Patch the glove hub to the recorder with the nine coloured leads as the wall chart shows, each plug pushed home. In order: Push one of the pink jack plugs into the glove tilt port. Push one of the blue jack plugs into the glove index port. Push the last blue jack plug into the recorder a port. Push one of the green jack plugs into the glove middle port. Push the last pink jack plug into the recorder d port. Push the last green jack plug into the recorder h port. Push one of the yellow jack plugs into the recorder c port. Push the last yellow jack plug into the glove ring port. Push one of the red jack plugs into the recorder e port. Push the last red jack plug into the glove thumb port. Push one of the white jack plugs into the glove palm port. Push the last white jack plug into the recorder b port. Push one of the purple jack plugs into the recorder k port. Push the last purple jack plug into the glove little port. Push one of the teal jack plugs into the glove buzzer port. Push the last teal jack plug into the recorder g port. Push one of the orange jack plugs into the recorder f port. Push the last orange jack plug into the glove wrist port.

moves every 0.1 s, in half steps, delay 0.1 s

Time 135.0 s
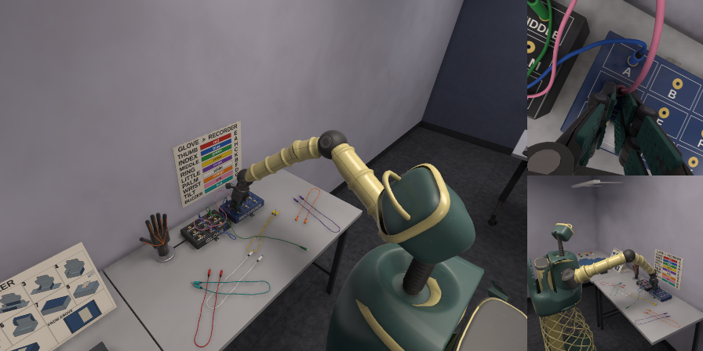C535 R468767564474595516554500584011e571643513

hold
R499496498500500500514
R499496498500500500511
hold
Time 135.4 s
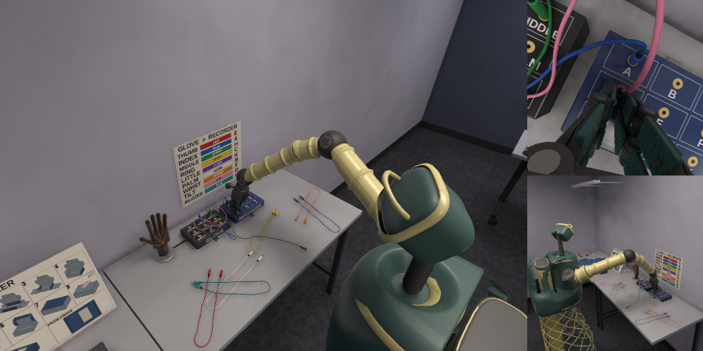C535 R468767564475595516554500584022e571643513

hold
R501492502
R500482500
R499460498
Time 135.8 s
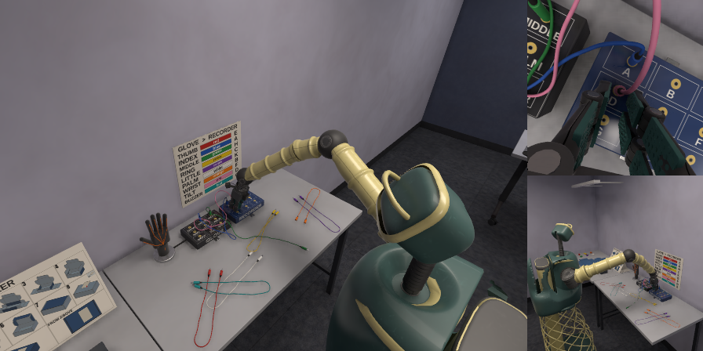C535 R468765564475595516554500584022e571642513

R499436498e520468496
R499420498499500498500e524462495
R502418499496500495500e518464492
R509426496490500487512e512474493
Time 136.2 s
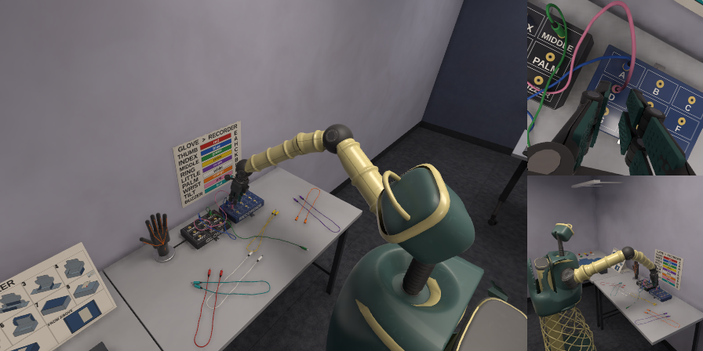C535 R468749564476596515554500584022e575633511

R521446487486500476500e500490496
R538466476482500471500e497496497
R555482466479498470500
R571490458478498468500
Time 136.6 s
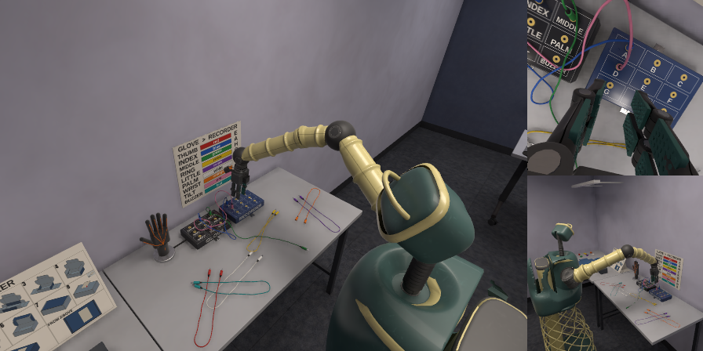C535 R476740559495600503554500584034e576631510

R580492452477498466500
R581492449477500466500
R580494452477500466500e509496501
R582494451479498465516e507498501
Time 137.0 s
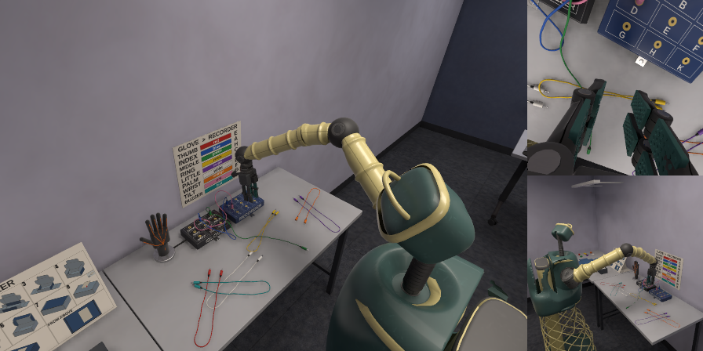C535 R494739549519597487553501585034e579628510

R582496451479498465500e504496500
R580494452477500466500e503498501
R579494450477500466500e503500501
R582500451479500465500e501504502
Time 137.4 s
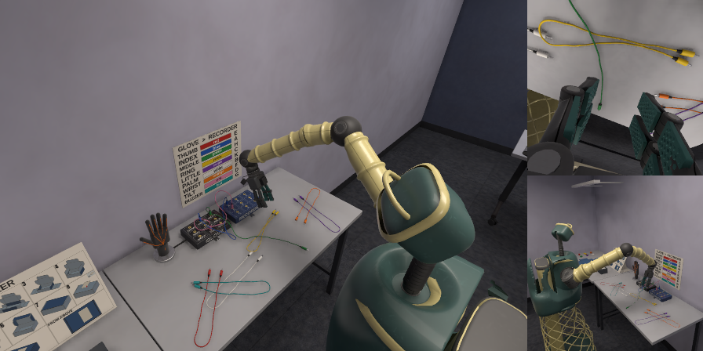C535 R512737538542587473553501585050e581626510

R580506452479500465500e499508503
R580518452477498466500e494518507
R580536452477498466500e489528511
R576552454480500467500e485540515
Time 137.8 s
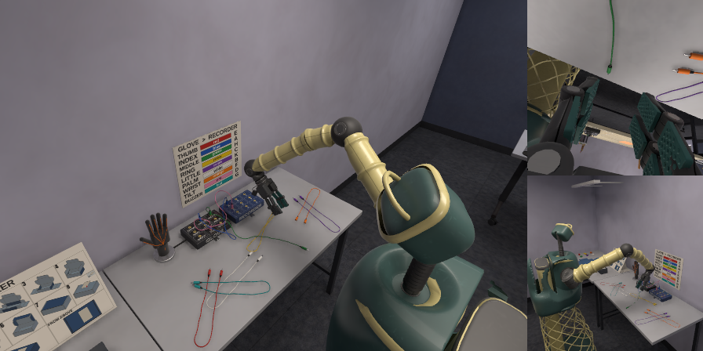C535 R532743526564566461552501585050e581629511

R575562456480500467500e481550517
R571570458480498467500e475562517
R562574462480498467500e469572515
R548572469482500471500e464578513
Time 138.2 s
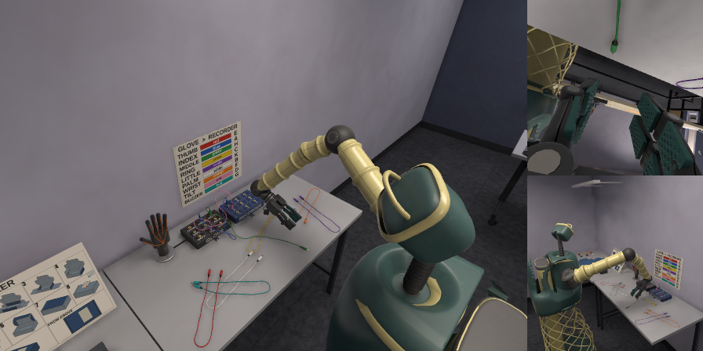C535 R545756519576545454552501586050e576642515

R534568477485500474500e463582511
R521554487490500480500
R510536494
R501518497
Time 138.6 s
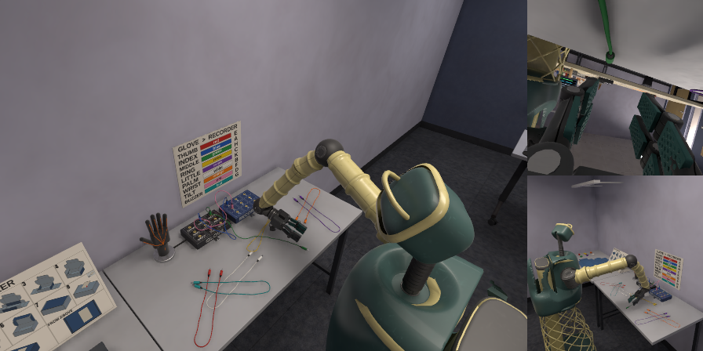C535 R550769516581530450552500585050e570656516

R499506498500498500500
hold
hold
R503508486500500500492
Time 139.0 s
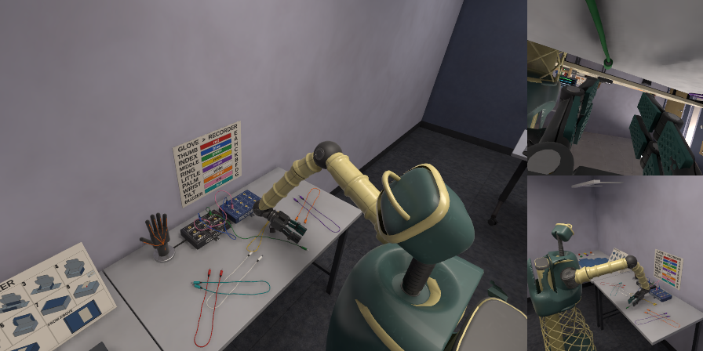C535 R550770516582530451551500586050e569657516

R506516474
R507520469
R508520471
R512520476
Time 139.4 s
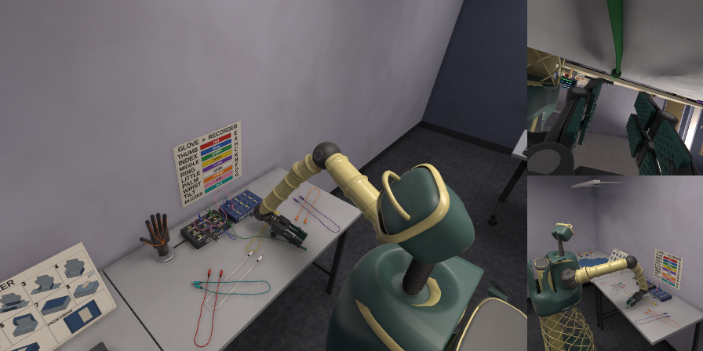C535 R552774510582530451551500586042e568658516

R513520484
R508516492
R503510497
R500504500501498502500
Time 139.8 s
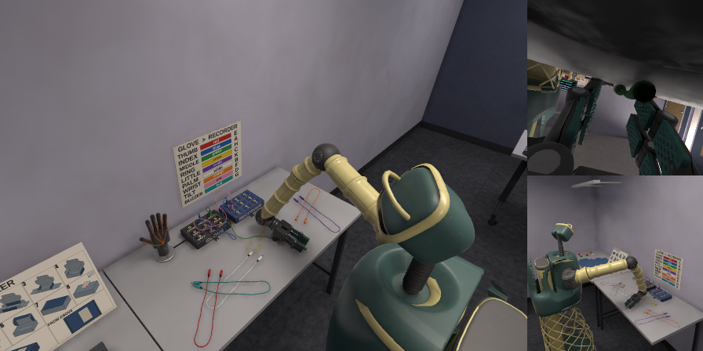C535 R554777508582530451551500586042e568659516

hold
R500502500500500500500
hold
hold
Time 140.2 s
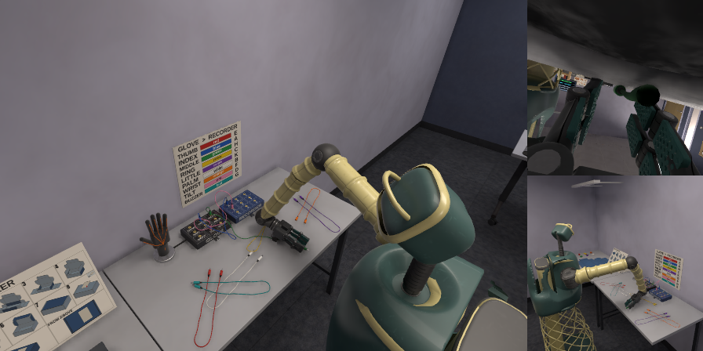C535 R553777508582530451551500586042e567659516

hold
R500502500501500502490
R500502500501500502490
R500502500500500500490
R500502500500500500490
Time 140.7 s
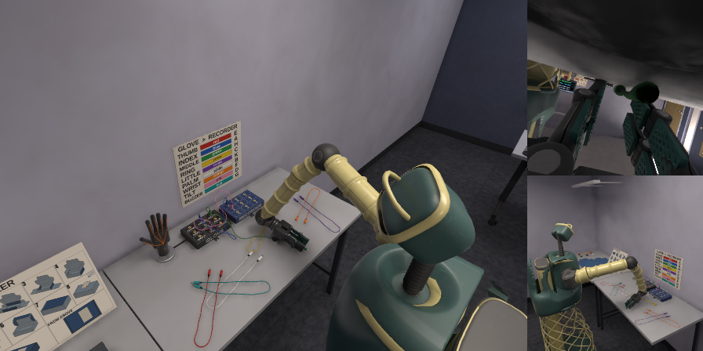C535 R553777508582530451551500586029e567659516

R500502500500500500490
R502502499501500502490
R502502499501500502490
R500502500500500500492
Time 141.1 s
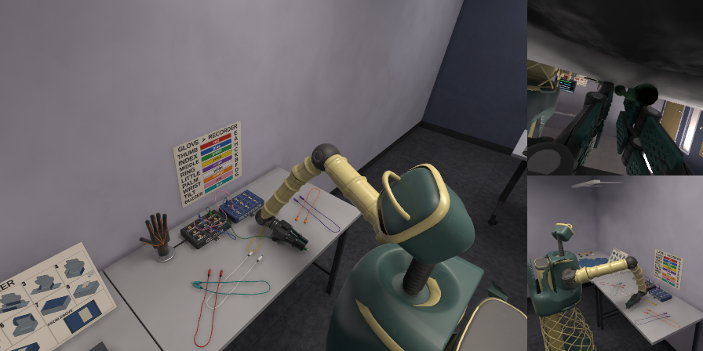C535 R554777508582530452551500586014e567659516

R499502498500500500493
R499502498500500500494
R500500500501500502494
R500490500501500502495e510494504
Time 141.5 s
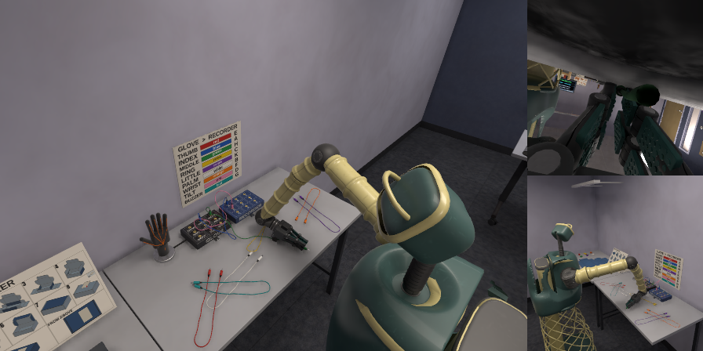C535 R553777508582530452551500586011e567659516

R500474500
R498450501502500506500
R493428505507500512500
R483416516513502521500e549408493
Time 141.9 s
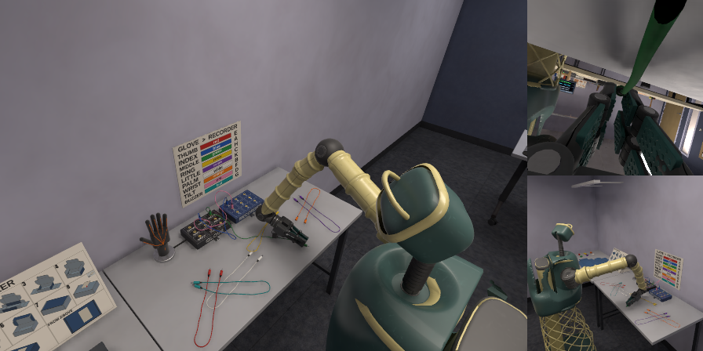C535 R553767508581535453550501586011e572649516

R472414527518502527500e559406491
R460418538518502529500e551416488
R450424547516502528500e540432486
R443426551515502526500e533444484
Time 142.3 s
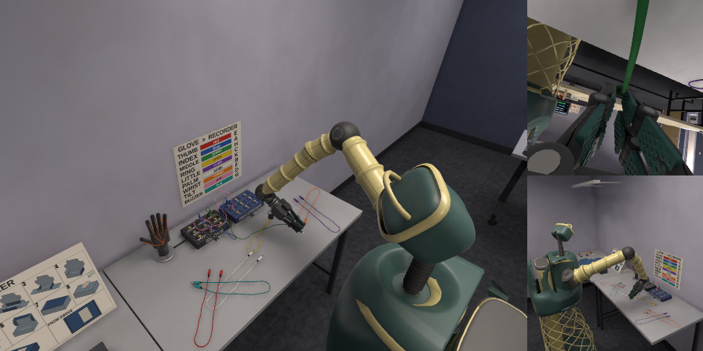C535 R544749516570558458552501586011e583630513

R444432553515500526500e529454486
R442444559518500527500e523464488
R436458561518502529500e518474492
R432478560519502531500e512488497
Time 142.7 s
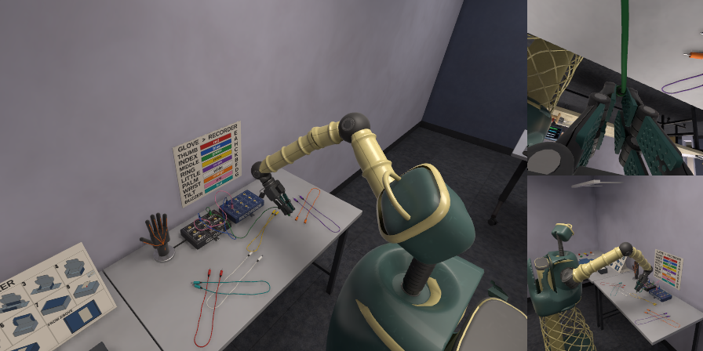C535 R529735531553578467552501585011e588622511

R429494564521500530500e504498500
R431504563522500532500e503504503
R431508563520500533500e504506505
R433508562520502533500e502510506
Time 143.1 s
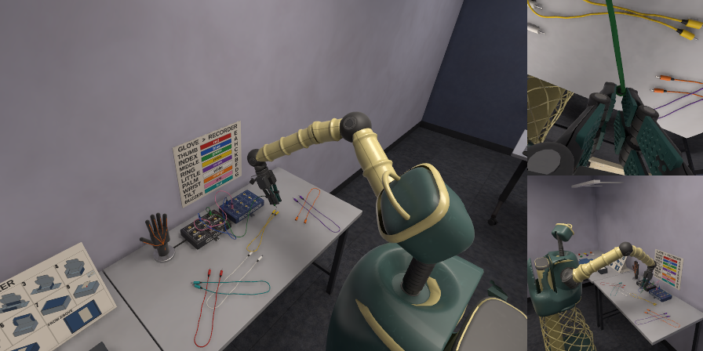C535 R516735543535591478552501585011e589623511

R429508564522502532500e502510506
R429510564522500532500e501514508
R429510564522500532500e499516509
R432512560523502534500
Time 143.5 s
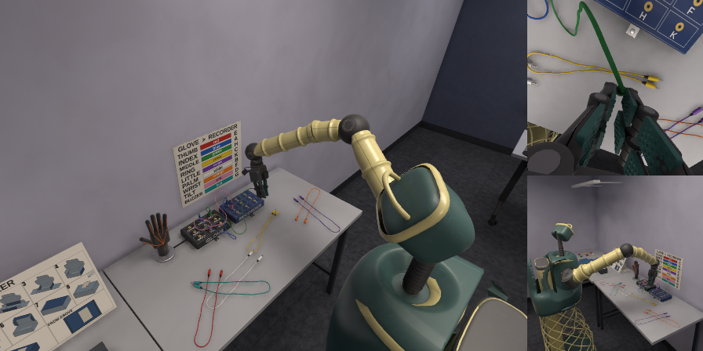C535 R500737557512599492553500585011e588627513

R437514556523502534500
R449524545522500532500
R462538535522500532500
R480558519519502531500
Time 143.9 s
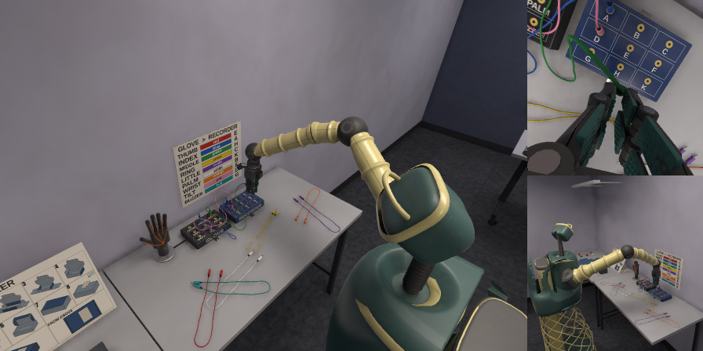C535 R488742568489599508554500584011e589629514

R492570508518502527500e518512512
R500570500511500517500
R500564496505500507500
R500548496502500504500
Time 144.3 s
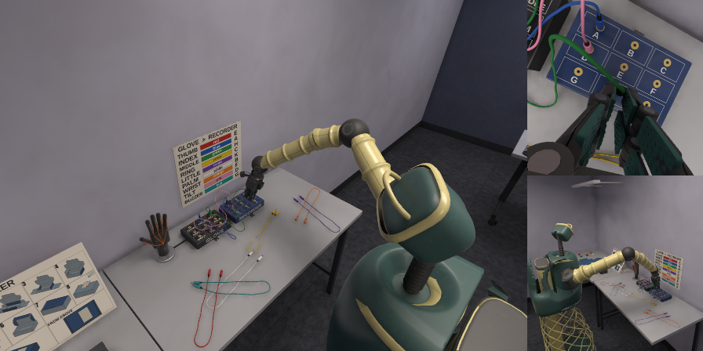C535 R487756569475596516555500584011e589633517

R500528496
R503512497500500500500
hold
hold
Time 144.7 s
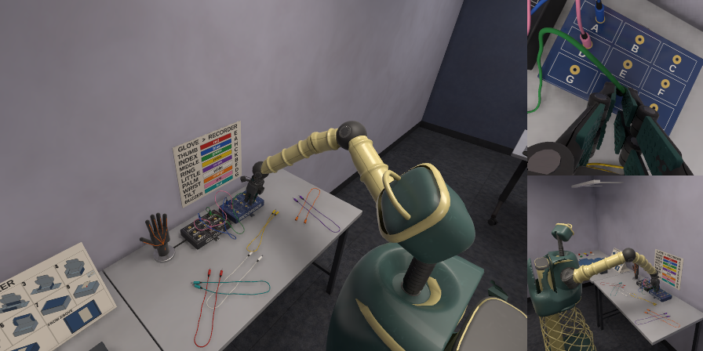C535 R487760569475595516555500584011e589635517

hold
R499506498
R497512499
R497514499
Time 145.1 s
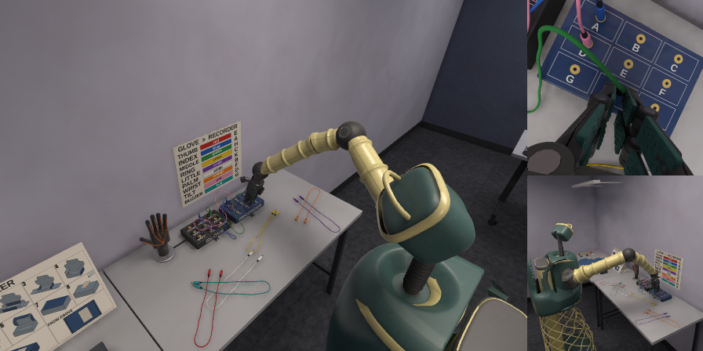C535 R487761569475595516555500584011e588635517

R499510498
R499508498
R499508498
R500508500
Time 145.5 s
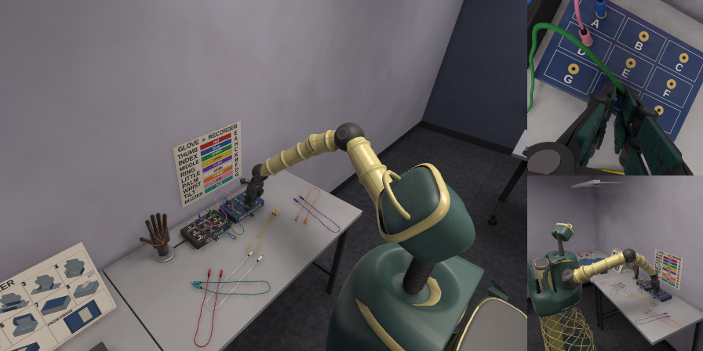C535 R487764569475595516555500584011e587637517

R500506500
hold
hold
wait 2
R500508500
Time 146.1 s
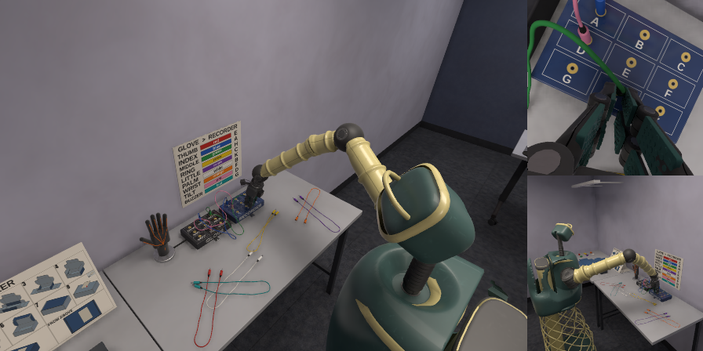C535 R487764569475595516555500584011e587637517

R500514500
R500520500
R499520498
R499520498
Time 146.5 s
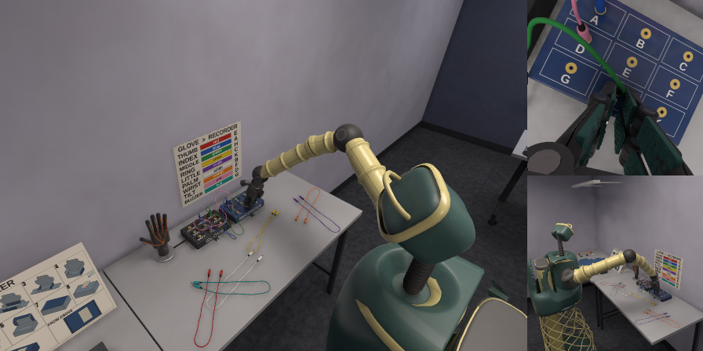C535 R487766569474595517555500584011e586638517

hold
R500514500
R500512500
R500504500
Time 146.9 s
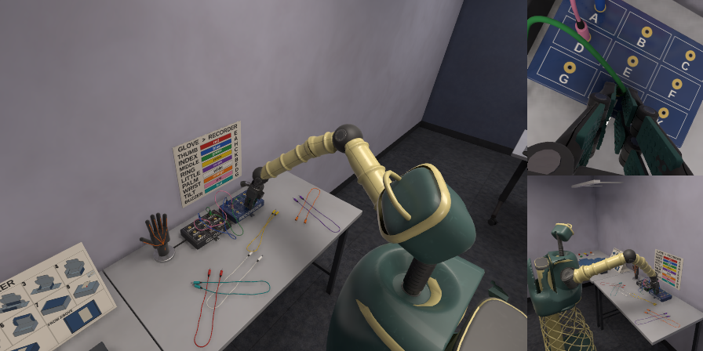C535 R487767569474595517555500584011e586638518

R499496498
hold
R499496498
hold
hold
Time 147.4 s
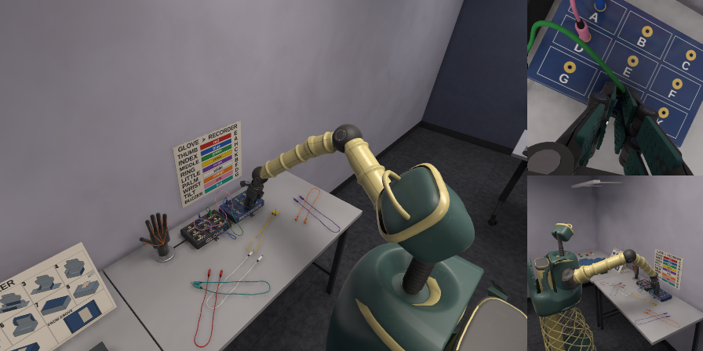C535 R487767569475595516555500584011e585638517

R499496498500500500515
R499496498500500500511e508504503
Re509506505
hold
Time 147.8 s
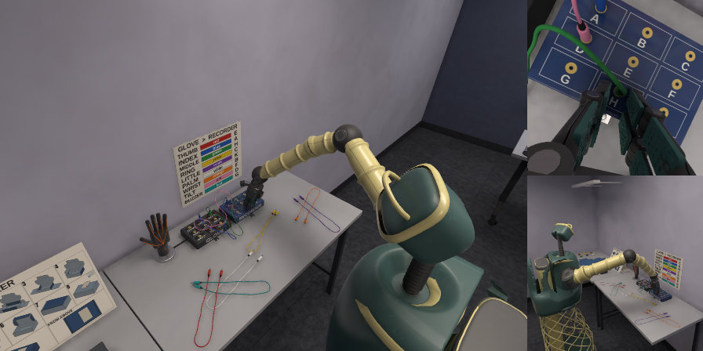C535 R487767569475595516555500584022e586639518

R500492500
R500480500
R499458498
R499436498
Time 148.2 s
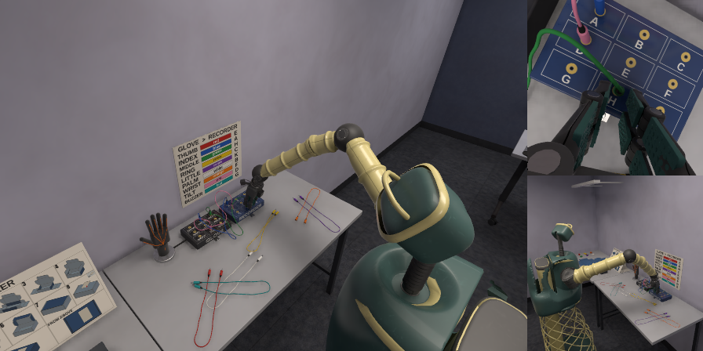C535 R487762569475595516555500584022e588636517

R500418500500498500500
R501414502499492498500
R506422504496484495512
R516442507494474492500e542504513
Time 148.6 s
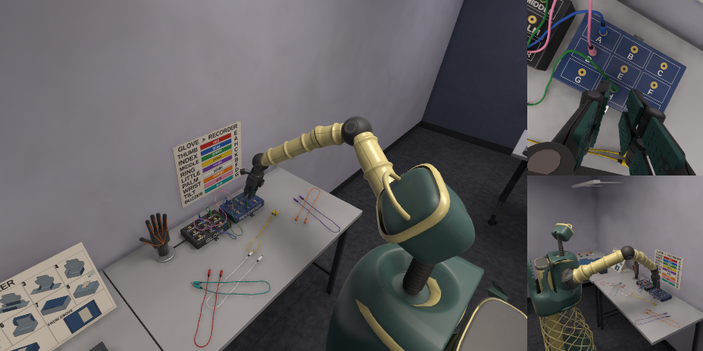C535 R488742569476596513547500588033e594628516

R526464511493468488500e538518519
R534486514495466487500e530524520
R538496513495464487500
R541496511497464486500
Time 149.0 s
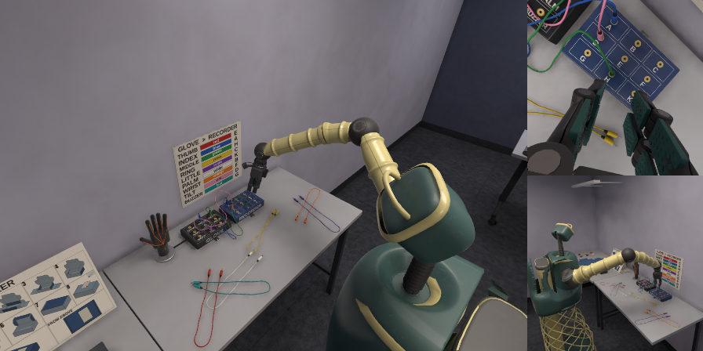C535 R495739572482598505525500597034e602633520

R543496510497464486500
R543496510498464486500
R542496513498464486500
R541496511500466485500
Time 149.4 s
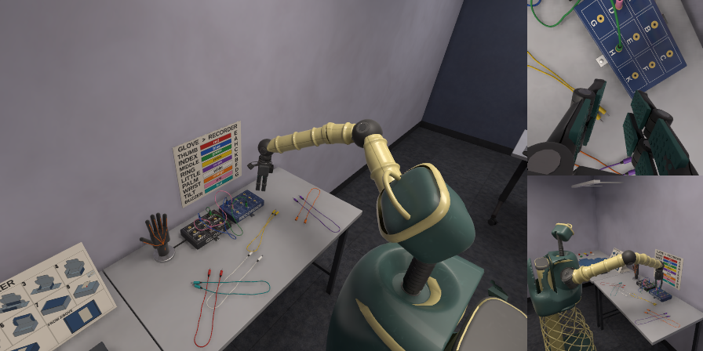C535 R504738575492600500497500600034e606635521

R541498511501466487516e512506504
R539496510501464487500e514506503
R541496509503464486500e512500502
R539496510505466485500
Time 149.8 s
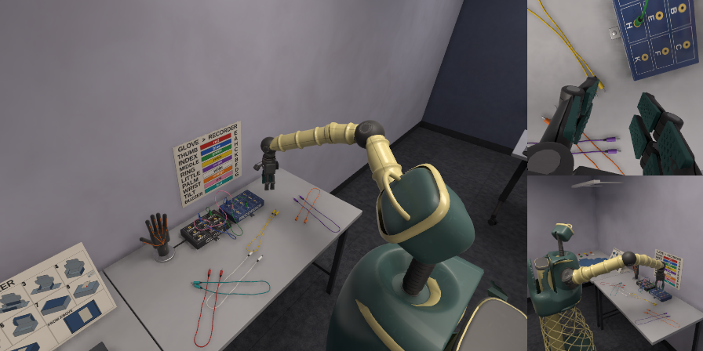C535 R514738577502600501470500595050e609635522

R538498508505466487500
R538502508505464487500
R538514508505464487500
R538530508508464488500
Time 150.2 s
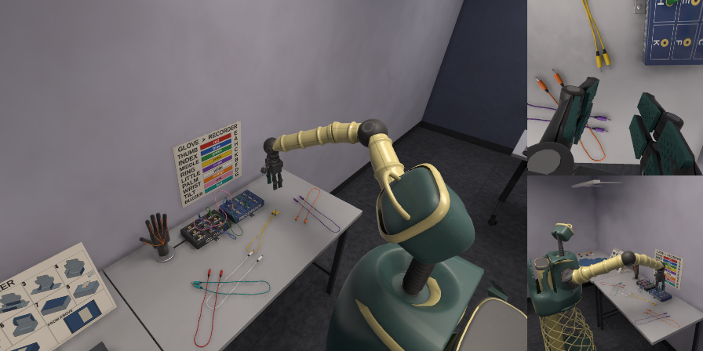C535 R522739580511599507445500584050e611634522

R533550506509466490500e511512506
R528562504509466490500e504520509
R521570504509468490500e492522508
R512572502506476493500e486524508
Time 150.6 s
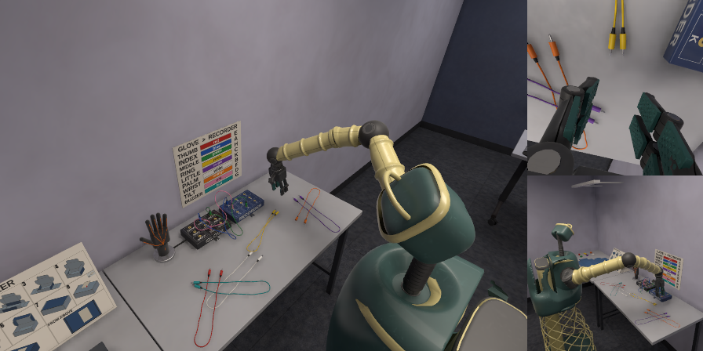C535 R529752581516597517426500567050e612637523

R506572498505486496500e482530509
R501566497
R501554497
R500534500
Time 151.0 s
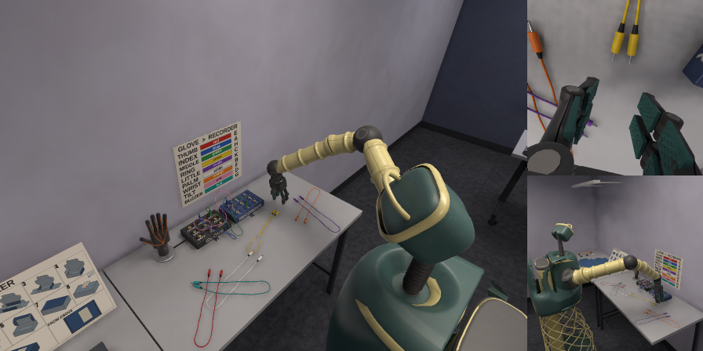C535 R529768581517597520422501562050e608644525

R500518500
R499504498501498502500
hold
R500498500500500500500
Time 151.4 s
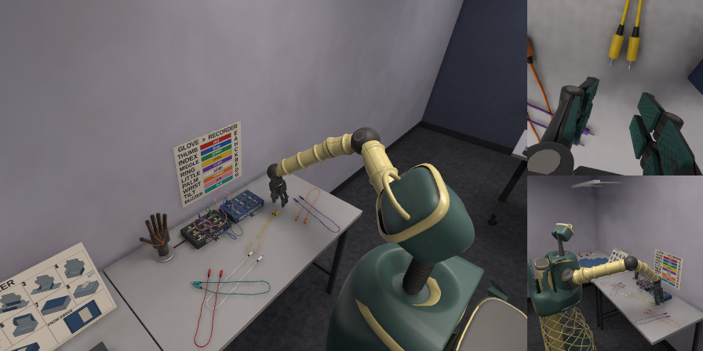C535 R529769581516597520421500561050e607645525

hold
hold
R505506487500500500470
R512514478
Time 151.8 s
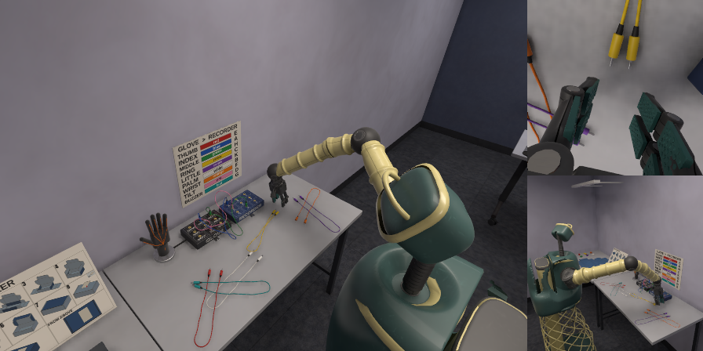C535 R530770581516597520421500562050e607645525

R513518475
R510518477e507502501
R506522482e503508503
R502524495e495514504
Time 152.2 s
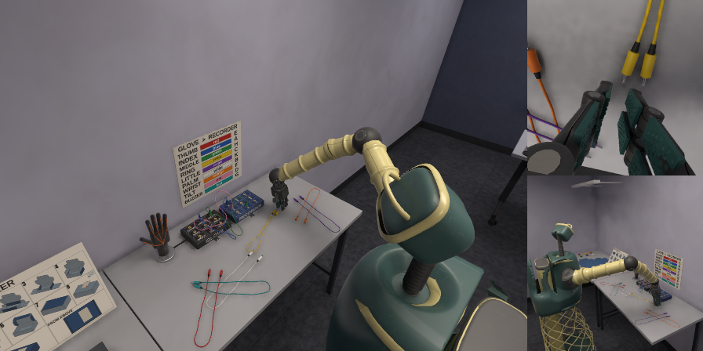C535 R532775576516597520421500562020e608645526

R500522500e491514504
R499516498e494510502
R499506498e498504501
Re500502500
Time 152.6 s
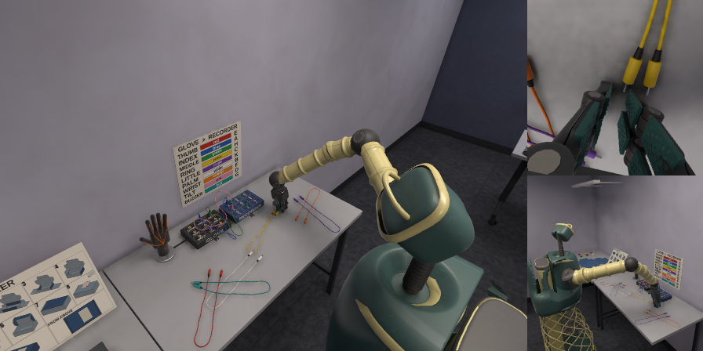C535 R532778576516597520421500562020e607647526

hold
R499504498500502500480
hold
hold
hold
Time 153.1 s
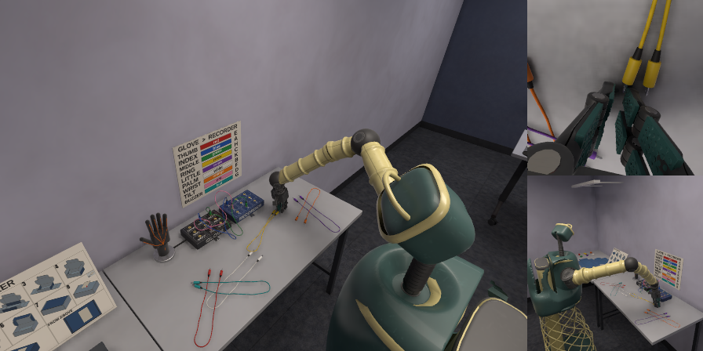C535 R532778576516597520422500562002e607647526

hold
hold
R500490500
R500474500
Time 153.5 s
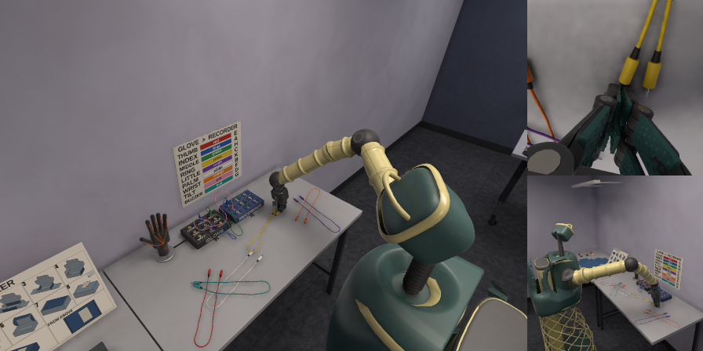C535 R532778576516597520422500562002e607647526

R500452500
R501438497499502498500e521470493
R505434491499512498500e520468492
R510446487500522500500e515468489
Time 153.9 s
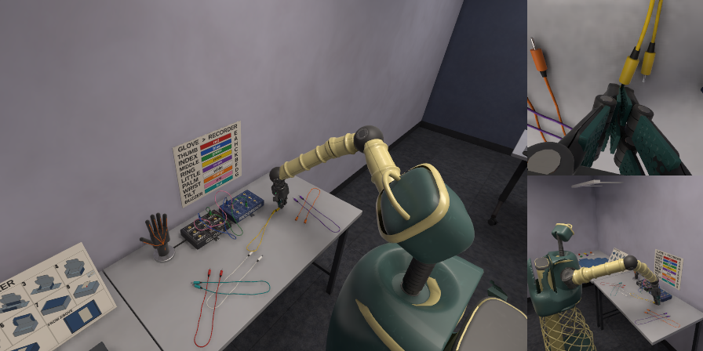C535 R533766575517597519424500565002e611640524

R516464481500528500500e513472490
R525480470499532498500e512478493
R533494458499534498500e517480493
R537500454500534500500e519480494
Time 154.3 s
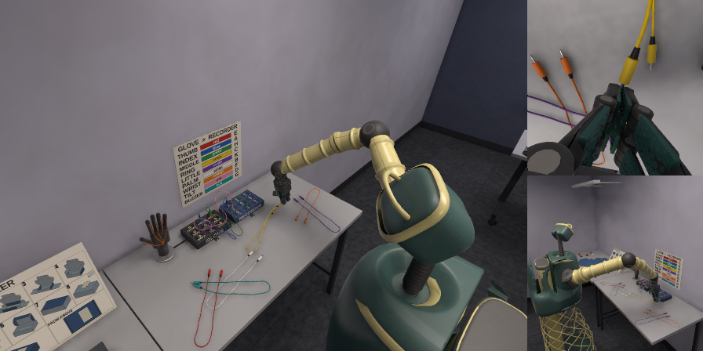C535 R537761570520597516439500579002e615634523

R540510451500534500500e520486496
R537522452499534498500e514494498
R531540459499530498500e502508504
R524552469499524498500e494516507
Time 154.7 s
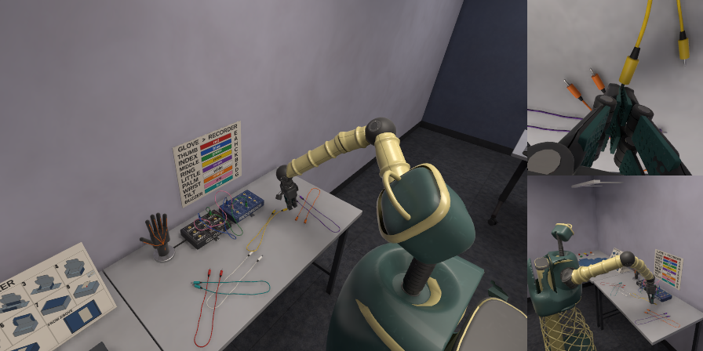C535 R545764560524597510461500592002e618633522

R515554479500514500500
R508550488500506500500
R504536494
R501522497500500500528
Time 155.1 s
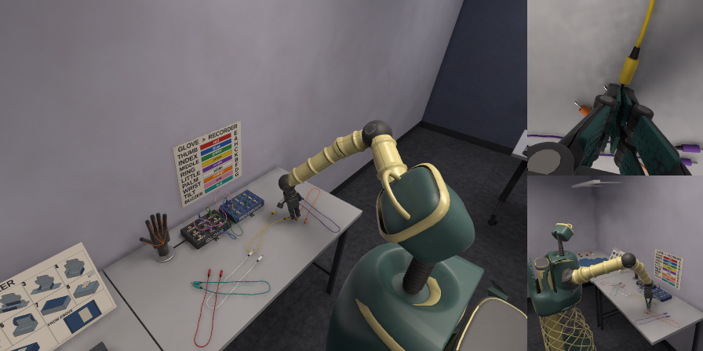C535 R549776556525596508470500595002e615637524

R499508498
hold
hold
hold
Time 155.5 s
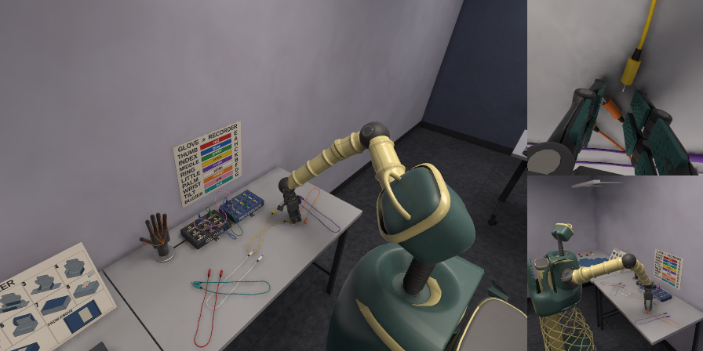C535 R549778556525596508470500595034e614638524

hold
R500478500500500500516
R500460500e521482493
R499460498
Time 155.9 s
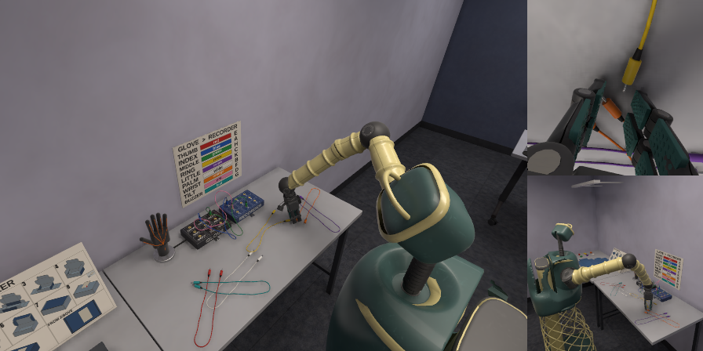C535 R549775556525596508470500595042e616636523

R497470499501500497500
R491470499503500486500
R485466500507500475500
R480472499509500470500
